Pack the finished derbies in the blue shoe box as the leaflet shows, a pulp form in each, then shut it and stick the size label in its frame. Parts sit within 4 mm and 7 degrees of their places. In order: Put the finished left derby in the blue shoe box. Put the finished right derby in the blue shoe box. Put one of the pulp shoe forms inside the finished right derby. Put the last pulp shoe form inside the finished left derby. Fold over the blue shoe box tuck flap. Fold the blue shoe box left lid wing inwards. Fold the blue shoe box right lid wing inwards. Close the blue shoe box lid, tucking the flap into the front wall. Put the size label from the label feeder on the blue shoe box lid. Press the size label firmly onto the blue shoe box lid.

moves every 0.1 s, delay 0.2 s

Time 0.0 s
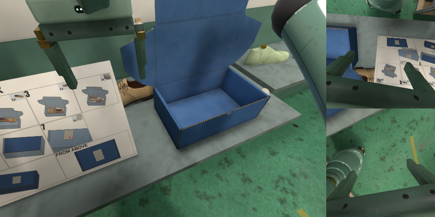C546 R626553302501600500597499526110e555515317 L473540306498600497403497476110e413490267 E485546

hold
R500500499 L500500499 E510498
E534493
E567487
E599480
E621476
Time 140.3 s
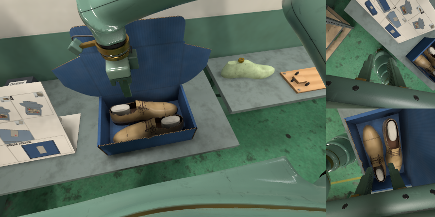C557 R473586324500600502479499598034e543515320 L378548260496598520577490563030e385501178 E488557

R500480500e502485499 L500480500e498480500
R500480500e502485499 L501480500e498480500
R501483500e501487499 L501483500e498481500
R501489500e501492500 L500489500e497485500
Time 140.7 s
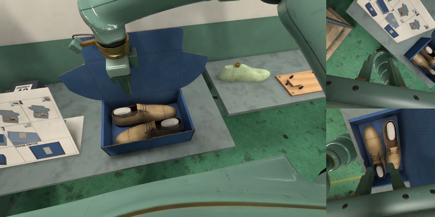C557 R473587326500600501479499598034e543517321 L378548262496598520577490564030e384501180 E488557

hold
hold
R500500500
hold
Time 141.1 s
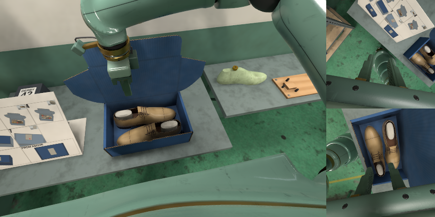C557 R473589327500600502479499598034e543520321 L377551263496598519577490563030e382501181 E488557

hold
R507507499500500500505
R514515499500500500504
R522524499
R527530499500499500500
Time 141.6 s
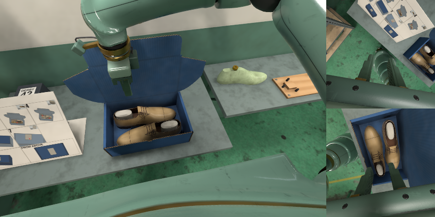C557 R474590327500600502479498598039e544520322 L377550263496598520577490563030e383501180 E488557

R529534498 L501499500
R529534498499499500505
R529533497
R530534497
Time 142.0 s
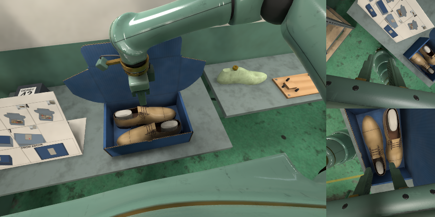C557 R482600326500600502478498598038e553527324 L377550263496598520577490563030e383501180 E488557

R529534498
R529535498500500500503
R526535498
R521537498500499500500
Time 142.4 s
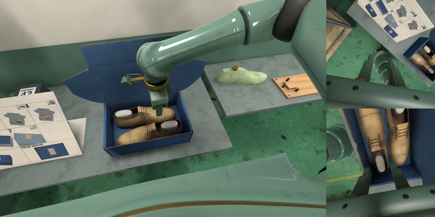C557 R496617325500600501478499598043e563536324 L377550263496598520577490563030e383501180 E488557

R513536499
R507533500
R503526500
R502518500
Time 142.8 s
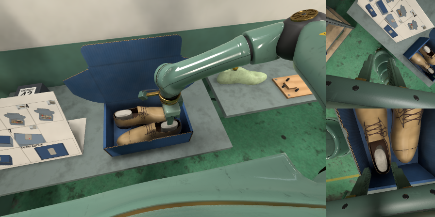C557 R505632325500600500477500597046e570546323 L377550263496598520577490563030e382501180 E488557

R501508500
R501502500
hold
hold
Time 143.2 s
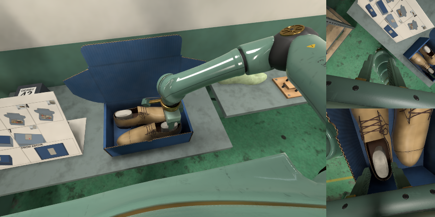C557 R506641325500600500477500597046e570552322 L377550263496598520577490563030e383501180 E488557

R500504500
R500509500
R500511500
R501510500
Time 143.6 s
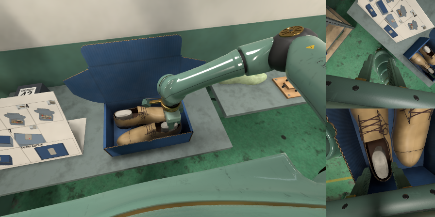C557 R506642325500600501477499597046e570552322 L377550263496598520577490563030e383501180 E488557

R501510499
R501510499
R501506500
hold
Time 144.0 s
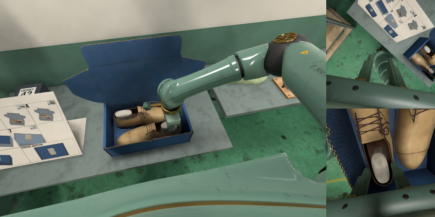C557 R506647325500600500477500597046e569555321 L377550263496598520577490563030e383501180 E488557

R500500500
R500500500500500500497
hold
hold
R500499500500500500497
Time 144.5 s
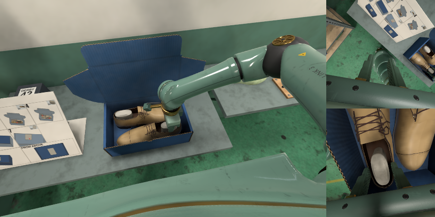C557 R507648325500600501477500597046e569557321 L377550263496598520577490563030e383501180 E488557

hold
R500499499500500500497
R500500499
R500500500500500500497
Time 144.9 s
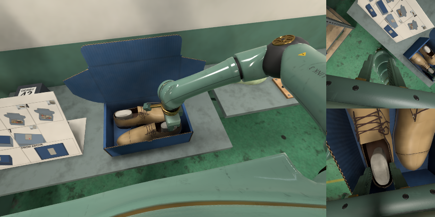C557 R506648325500600500477500597040e569556321 L377550263496598520577490563030e383501180 E488557

hold
R500500500500500500497
hold
R501500500500500500497
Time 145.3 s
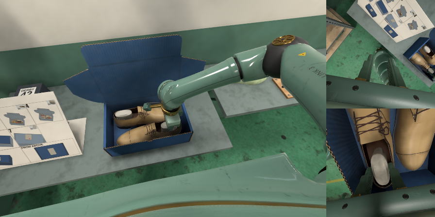C557 R506648325500600500477500597034e569557321 L377550263496598520577490563030e383501180 E488557

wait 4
R500499500
R500498500
R501498500500501500500
R502499500
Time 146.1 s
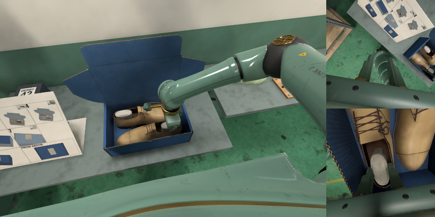C557 R507648325500600500477500597030e569557321 L377550263496598520577490563030e383501180 E488557

R502500500500501500500
hold
R501501500
hold
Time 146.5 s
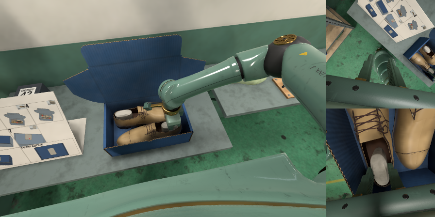C557 R507647325500600500478500598030e569556321 L377550263496598520577490563030e383501180 E488557

hold
hold
R500499500500500500516
hold
hold
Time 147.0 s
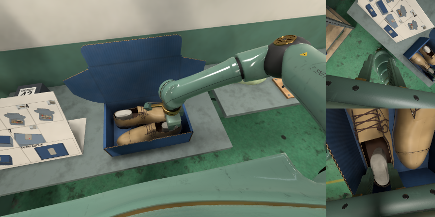C557 R507648325500600500478500598030e569556321 L377550263496598520577490563030e383501180 E488557

hold
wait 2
R500490499
R500478500
R499465501500500501500
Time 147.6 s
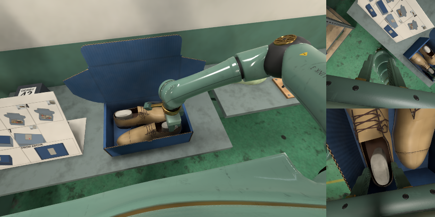C557 R507648325500600500478500598046e569556321 L377550263496598520577490563030e383501180 E488557

R499458502500500502503
R498454504499500503500
R497454506499500505497
R496454508499500506500
